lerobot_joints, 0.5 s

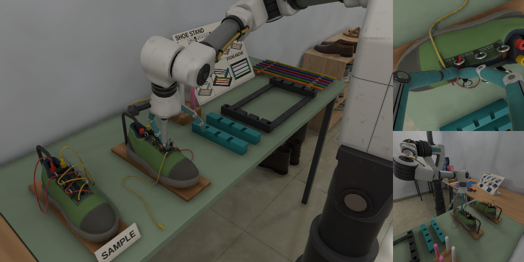R joints 75 24 -105 116 58 -91 151, 487 -36 911, 19 -20 -96, 56 -78 27, 71, tips 0 -6 199, 4 4 199, -99 57 192. Torso joints 480. Camera -10 487 1419, 51 -67 -54, -80 -61 1
{"j1.pos": 74.8, "j2.pos": 24.1, "j3.pos": -104.5, "j4.pos": 115.9, "j5.pos": 58.0, "j6.pos": -91.1, "j7.pos": 151.1, "grip.pos": 41, "thumb_x.pos": 0.0, "thumb_y.pos": -5.6, "thumb_z.pos": 199.1, "index_x.pos": 4.3, "index_y.pos": 3.8, "index_z.pos": 198.5, "middle_x.pos": -98.9, "middle_y.pos": 57.2, "middle_z.pos": 192.1, "t1.pos": 480.0}

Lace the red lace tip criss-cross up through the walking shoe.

{"j1.pos": 74.9, "j2.pos": 26.8, "j3.pos": -105.6, "j4.pos": 118.5, "j5.pos": 54.0, "j6.pos": -86.5, "j7.pos": 144.0, "grip.pos": 39, "thumb_x.pos": 0.0, "thumb_y.pos": -4.7, "thumb_z.pos": 198.9, "index_x.pos": 2.5, "index_y.pos": 1.8, "index_z.pos": 197.8, "middle_x.pos": -98.8, "middle_y.pos": 57.3, "middle_z.pos": 192.2, "t1.pos": 480.0}
